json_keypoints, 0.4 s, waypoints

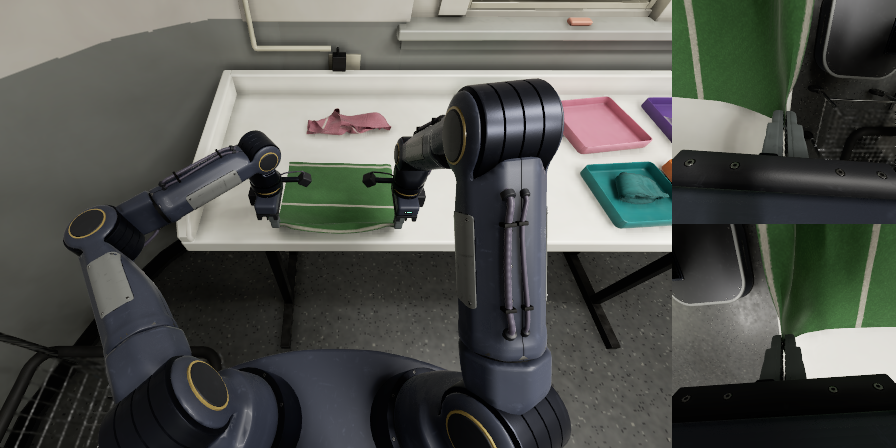R 499 -158 75, -8 0 -100, 100 -1 -8, 2. L 503 156 74, -8 0 -100, -100 1 8, 2. Base. Head 0 56. Camera 45 1 749, 56 0 -83, 0 -100 0
{"right": {"points": [508.6, -158.3, 195.1, 488.2, -157.9, 76.3, 510.5, -158.1, 74.6]}, "left": {"points": [512.7, 156.1, 193.8, 491.5, 156.6, 75.2, 513.7, 156.4, 73.3]}, "base": [0.0, 0.0, 0.000], "head": [0.001, 0.979]}

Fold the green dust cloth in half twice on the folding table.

{"right": {"points": [516.6, -157.5, 194.3, 490.8, -157.1, 76.7, 510.7, -157.2, 74.1]}, "left": {"points": [520.8, 157.2, 194.0, 494.7, 157.5, 76.4, 514.5, 157.3, 73.7]}, "base": [-0.1, 0.0, 0.000], "head": [0.000, 0.979]}
